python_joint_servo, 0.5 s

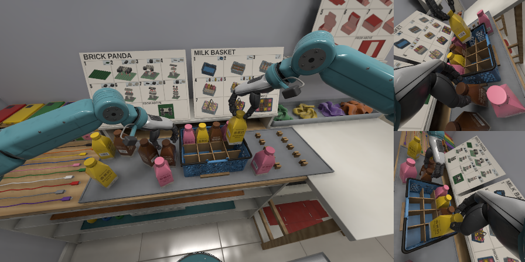R joints 96 62 -67 114 88 -72 10, 502 -225 244, 2 -2 -100, 74 67 0, 22, tips 15 30 124, 22 65 125, 4 67 125. L joints 87 34 -77 104 77 -62 7, 506 41 143, 0 0 -100, -47 88 0, 44, tips 15 -17 124, 21 -76 126, 4 -76 126. Torso joints 254. Camera 171 -14 512, 71 -13 -69, -18 -98 0
right.servo_j([1.669, 1.081, -1.174, 1.985, 1.540, -1.254, 0.175])
right.gripper.move(0.022)
right.move_thumb(0.015, 0.030, 0.124)
right.move_index(0.022, 0.065, 0.125)
right.move_middle(0.004, 0.067, 0.125)
left.servo_j([1.524, 0.596, -1.337, 1.822, 1.343, -1.076, 0.130])
left.gripper.move(0.044)
left.move_thumb(0.015, -0.017, 0.124)
left.move_index(0.021, -0.076, 0.126)
left.move_middle(0.004, -0.076, 0.126)
torso.move(0.254)

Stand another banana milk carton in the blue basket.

right.servo_j([1.615, 1.093, -1.192, 2.009, 1.485, -1.200, 0.186])
right.gripper.move(0.006)
right.move_thumb(0.018, 0.057, 0.113)
right.move_index(0.020, 0.047, 0.119)
right.move_middle(0.005, 0.055, 0.120)
left.servo_j([1.524, 0.596, -1.337, 1.824, 1.343, -1.075, 0.131])
